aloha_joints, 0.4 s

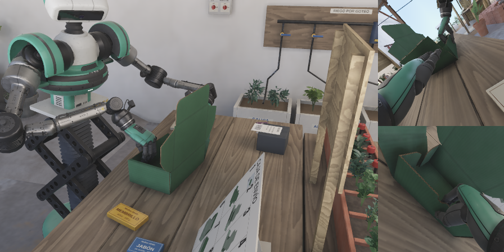R joints 41 55 -56 128 27 -73 55, 445 -133 824, 1 0 -100, 98 18 1, 0, tips 16 39 124, 21 52 126, 6 49 125, -12 46 121, -28 48 110. L joints 32 43 -25 82 112 -73 -82, 494 170 818, 5 -48 -87, -9 87 -49, 29, tips 55 -104 74, 27 -143 97, 4 -154 102, -17 -145 98, -40 -123 86. Torso joints 232. Base. Camera 1022 -994 1406, -39 82 -41, 90 43 0
[0.554, 0.742, -0.444, 1.439, 1.952, -1.271, -1.430, 0.31, 0.055, -0.104, 0.074, 0.027, -0.143, 0.097, 0.004, -0.154, 0.102, -0.017, -0.145, 0.098, -0.040, -0.123, 0.086, 0.724, 0.952, -0.974, 2.239, 0.472, -1.277, 0.961, 0.00, 0.016, 0.039, 0.124, 0.021, 0.052, 0.126, 0.006, 0.049, 0.125, -0.012, 0.046, 0.121, -0.028, 0.048, 0.110, 0.232, 0.000, 0.000, 0.000]

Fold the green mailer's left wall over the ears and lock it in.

[0.631, 0.667, -0.479, 1.424, 1.937, -1.292, -1.392, 0.30, 0.055, -0.104, 0.075, 0.027, -0.144, 0.097, 0.004, -0.156, 0.099, -0.018, -0.144, 0.098, -0.040, -0.123, 0.086, 0.720, 0.951, -0.978, 2.234, 0.474, -1.274, 0.961, 0.00, 0.015, 0.072, 0.106, 0.019, 0.029, 0.114, 0.005, 0.039, 0.119, -0.011, 0.044, 0.120, -0.028, 0.048, 0.110, 0.231, 0.000, 0.000, 0.000]
